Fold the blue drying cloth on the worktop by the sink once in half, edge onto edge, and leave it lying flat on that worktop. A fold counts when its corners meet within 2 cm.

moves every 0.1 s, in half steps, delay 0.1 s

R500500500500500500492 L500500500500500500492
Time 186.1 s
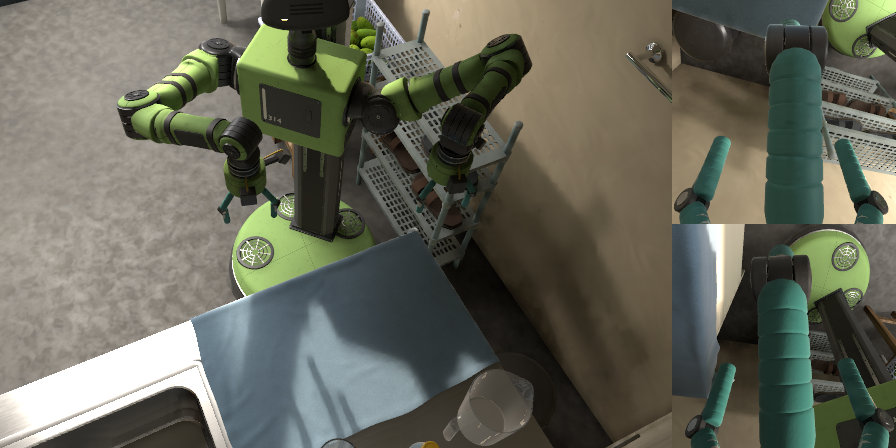C558 R466775435500600500406500533102e410742469 L567763437499600500406499533102e600719497

R492502474500508500500e503488503 L498506499502496501500
R480504436498520499483e510470507 L494516499503492499483
R469508398496532498500e523468503 L490528498504488500500
R461512376493538497488e534482493 L488538497504486500488
R458518368493542497500 L488546497506484501500
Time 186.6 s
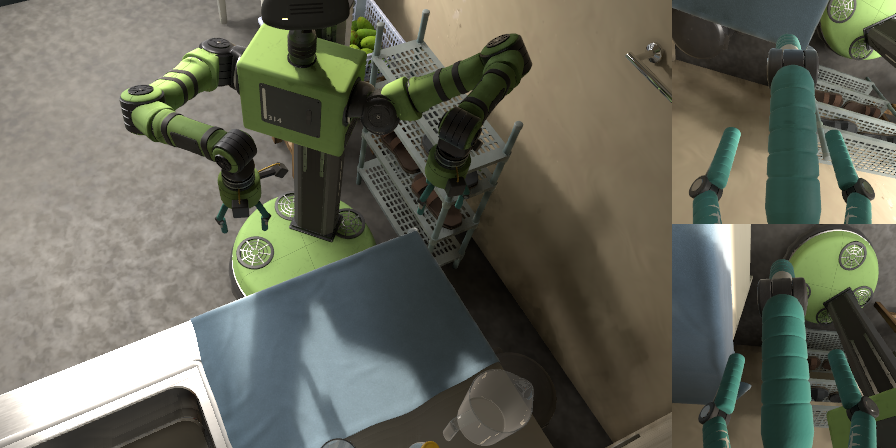C558 R463776425501600500410501543081e411739469 L566765437500600502404499529082e600719496

R456526367491546496486 L488552497506482501486
R459536370491550496500 L488560497506480501500
R459546375491554496500 L488568497506478501500
R465552386491554496486 L490572498506478501485
R470556406491550496500 L492574499506480501500
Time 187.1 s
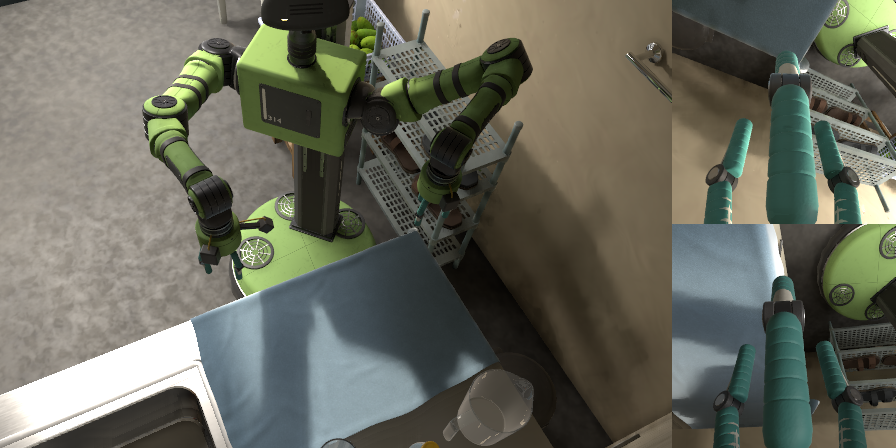C558 R455782400503600495428506569059e423741465 L564776436499600506401498516059e600719493

R475556419490548498500 L494574499506482501500
R476564430488550497483 L494580499506480501484e500506471
R479580438486560496500 L494598499509476500500
R484590447487562494490 L495608498509476500490
R488586462491554496500 L496602500506480501500
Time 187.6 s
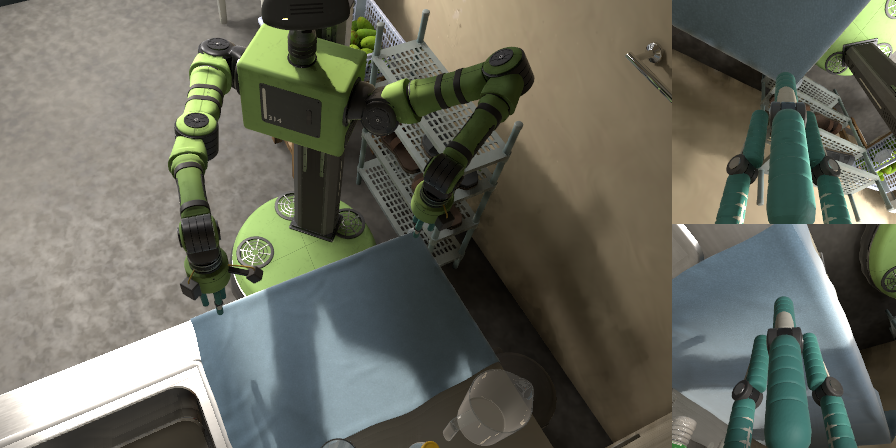C558 R450794385503599487457513589028e438749461 L562793436498599511400498502028e601721488

R495572478497536497500 L498582499504486500500
R498556490 L499562502
R501548498 L499548502
R500544500500504500500 L499542502
R500538500 L500534500
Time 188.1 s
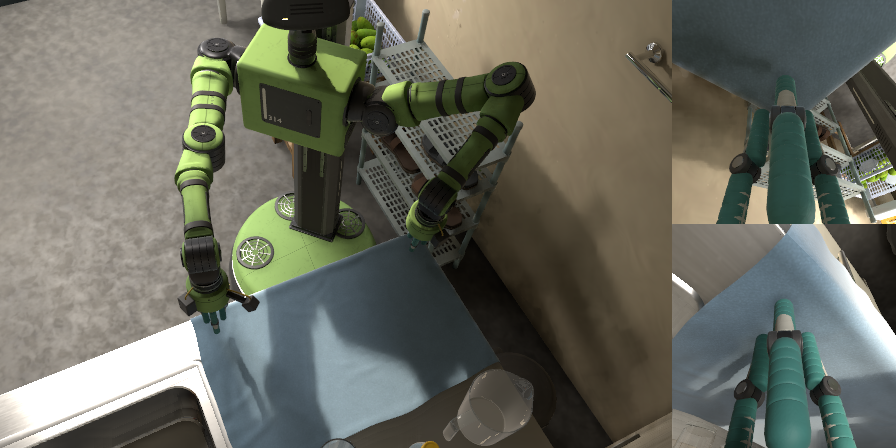C558 R450807381502599485476515596027e441757459 L562808436497599514400498494026e602725481

L500524500
R500512500 L500512500
hold
hold
hold
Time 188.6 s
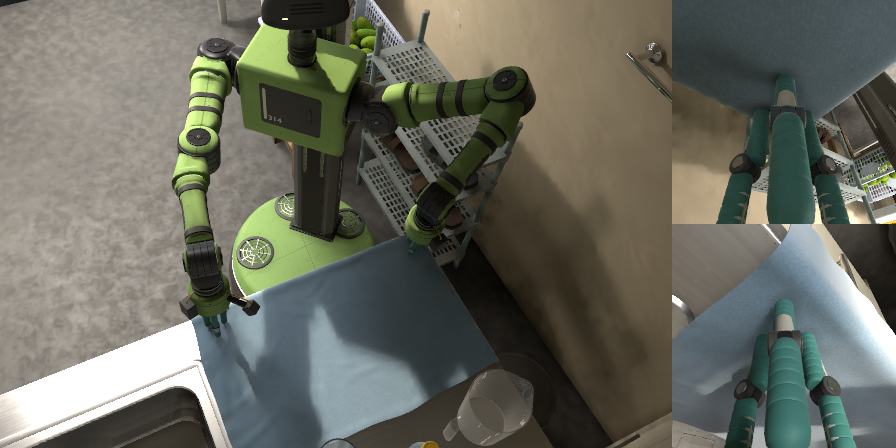C558 R449811382501599485477515596027e438759459 L562811436497599513400498494026e602726479

hold
hold
R500508500 L500506500
R500512500 L500510500
L500510500
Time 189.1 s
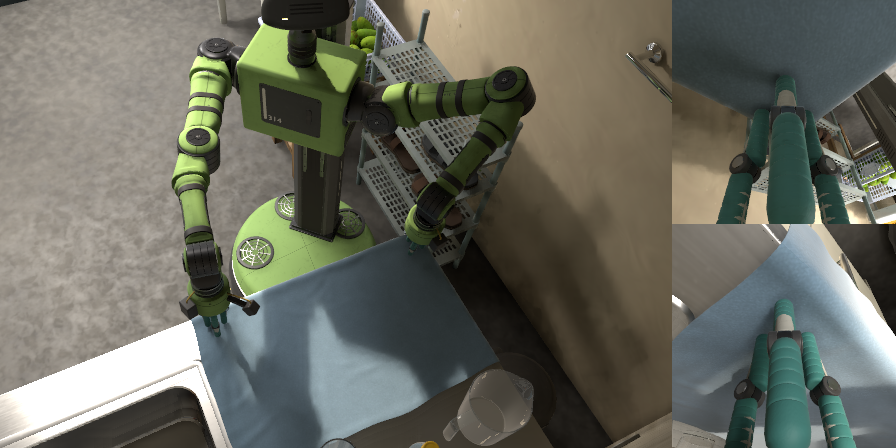C558 R449811382502599485477515596027e438759459 L562811436497599513400498494026e602726479

hold
hold
hold
hold
R507508479491498500500 L485506474500500500500
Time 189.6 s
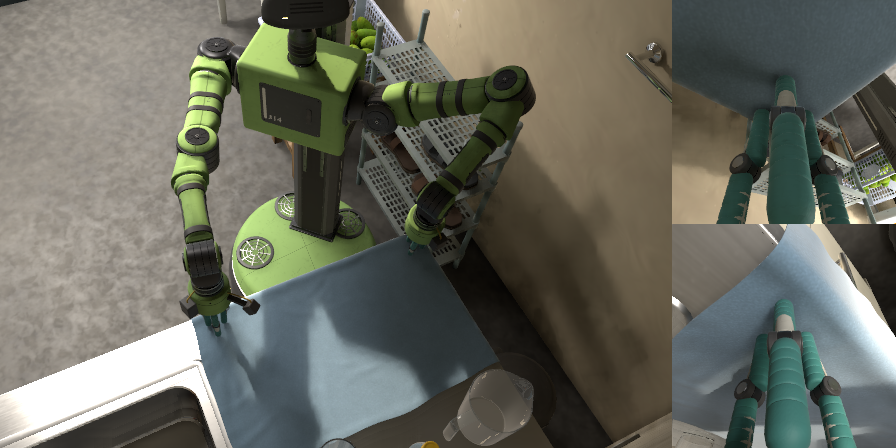C558 R450811382502599485477515596027e437759459 L562811436497599512400498494026e602727479

R515504461481496498500 L471504448496498500500e490514454
R524502445471494496500 L460504423494498499500e482518433
R528504436468494494500 L454506412491498500500e473512427
R529504434466494493500 L452506411491498500500
R530506437466494493500 L450506410489498500500
